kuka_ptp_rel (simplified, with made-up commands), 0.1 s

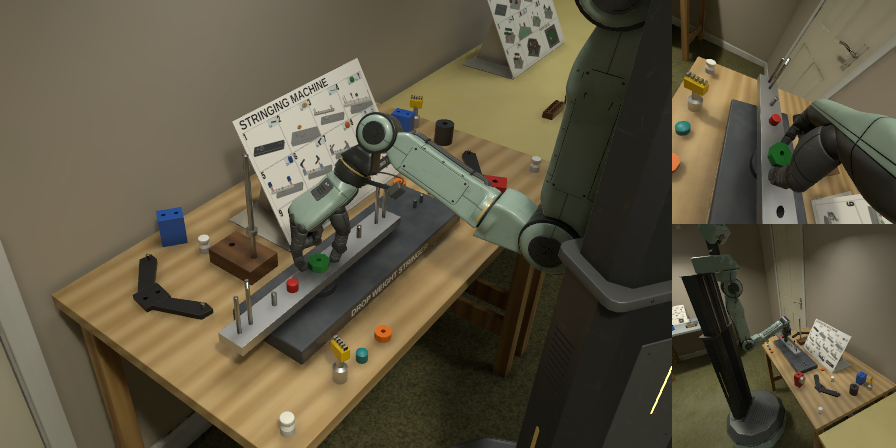R joints -39 -4 115 30 -88 -51, 316 335 105, 0 0 -100, -9 100 0, 27, tips 19 25 149, 20 88 150, 8 54 84, -14 51 74. Torso joints 704. Base. Camera -610 601 895, 77 -25 -59, -30 -95 1

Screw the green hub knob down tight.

GRIP(22.8)
SET_thumb({thumb_x -8.3, thumb_y 3.6, thumb_z 0.0})
SET_index({index_x 7.8, index_y -3.6, index_z 0.0})
